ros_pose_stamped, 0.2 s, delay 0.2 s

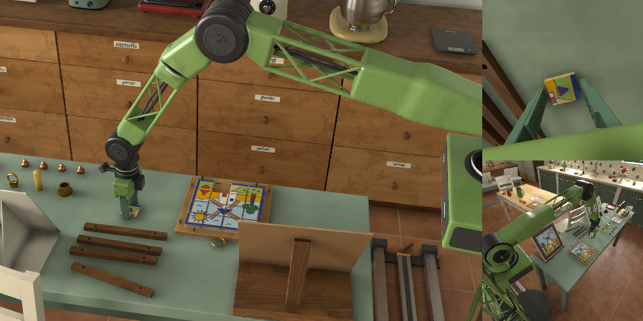R 1007 -8 9, 0 -1 -100, 5 -100 1, 59. Base. Camera 410 1330 1262, 16 -79 -59, -97 -24 5
pose: {position: {x: 1.0070, y: -0.0083, z: 0.0088}, orientation: {x: 1.000, y: 0.023, z: -0.001, w: 0.003}}
gripper: {position: 0.0591}
base: {forward: 0.0000, left: 0.0000, turn_left: 0.000}

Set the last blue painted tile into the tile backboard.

pose: {position: {x: 1.0062, y: -0.0084, z: 0.0088}, orientation: {x: 1.000, y: 0.023, z: -0.001, w: 0.003}}
gripper: {position: 0.0444}
base: {forward: 0.0000, left: 0.0002, turn_left: 0.000}
